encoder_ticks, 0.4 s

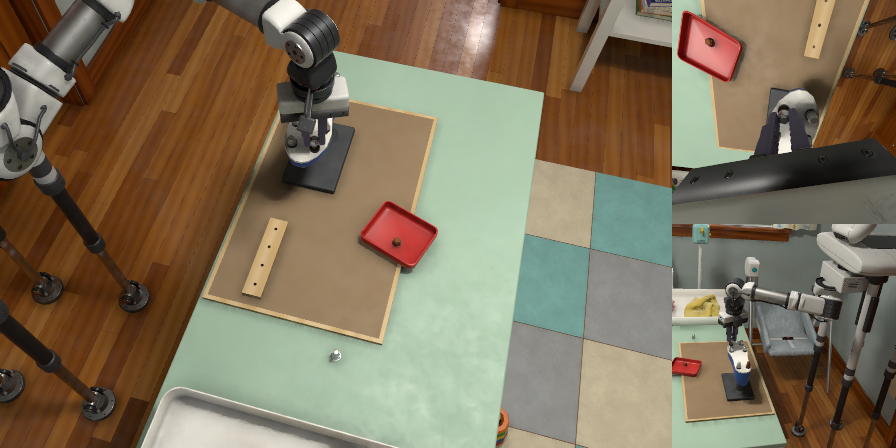R joints -65 112 86 96 68 92 -138, 733 128 191, 0 0 -100, -96 -28 0, 15. Torso joints 554. Camera 865 -550 1051, -7 51 -86, 99 14 0
1303,3317,3022,3139,2820,3095,481,15,554

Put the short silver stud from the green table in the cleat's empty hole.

1304,3312,3029,3141,2826,3089,480,0,554
